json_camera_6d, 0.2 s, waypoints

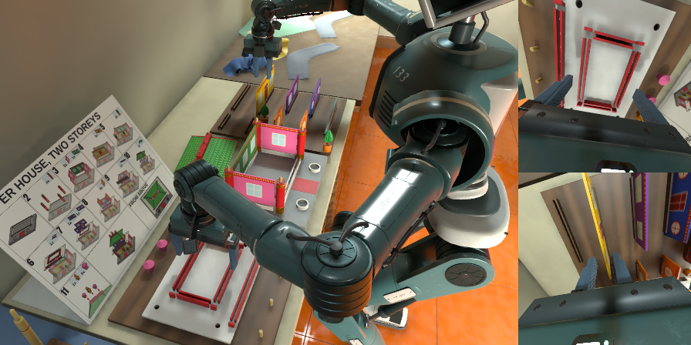R 12 -320 1319, 0 76 65, 95 20 -23, 30. L -108 171 836, 0 75 66, -95 -20 23, 110. Base. Camera 749, 0 -76 -65
{"right": {"position": [0.012, -0.320, 1.319], "rotation": [0.301, -0.624, 0.721, 0.954, 0.196, -0.229], "gripper": 0.030}, "left": {"position": [-0.108, 0.171, 0.836], "rotation": [-0.305, 0.625, -0.719, -0.952, -0.199, 0.231], "gripper": 0.110}, "base": [0.000, 0.000, 0.000]}

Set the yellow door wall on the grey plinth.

{"right": {"position": [0.012, -0.317, 1.322], "rotation": [0.302, -0.623, 0.721, 0.953, 0.194, -0.232], "gripper": 0.030}, "left": {"position": [-0.108, 0.171, 0.836], "rotation": [-0.305, 0.625, -0.719, -0.952, -0.199, 0.231], "gripper": 0.110}, "base": [-0.001, 0.000, 0.000]}
